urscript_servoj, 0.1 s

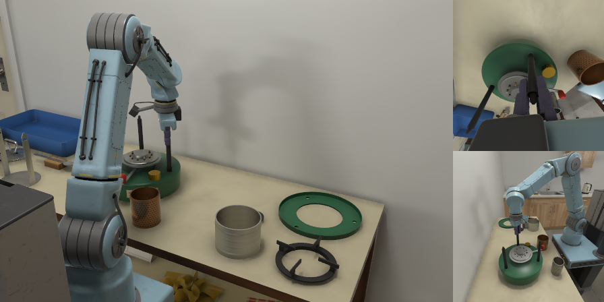R joints -15 22 1 102 -19 66 49, 518 130 170, 0 0 -100, -77 -64 0, 12. Torso joints 455. Camera -472 -569 668, 81 41 -41, 46 -89 1
servoj([-0.2613, 0.3800, 0.0201, 1.7772, -0.3252, 1.1571, 0.8506])
rq_move(212)
set_torso([0.455])

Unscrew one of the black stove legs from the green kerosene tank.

servoj([-0.1889, 0.3856, 0.1201, 1.7768, -0.3699, 1.1537, 0.4259])
rq_move(255)
